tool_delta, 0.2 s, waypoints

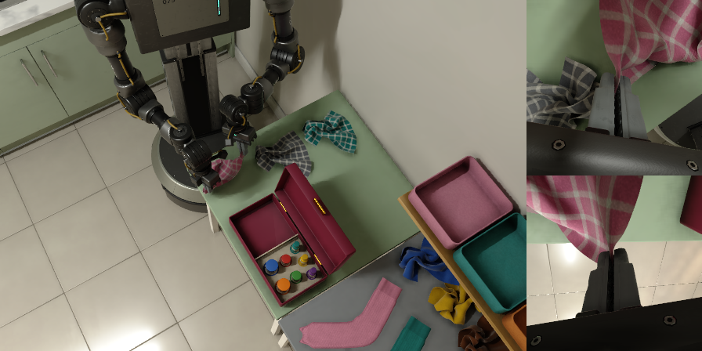R -132 1660 680, 13 98 -16, 73 -20 -65, 3. L -13 1654 823, 16 95 -27, -84 28 46, 3. Base. Camera 1753, 3 91 40, 100 -3 0

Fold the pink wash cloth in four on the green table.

R498492479491499506499 L500493483505507513503 B500500500
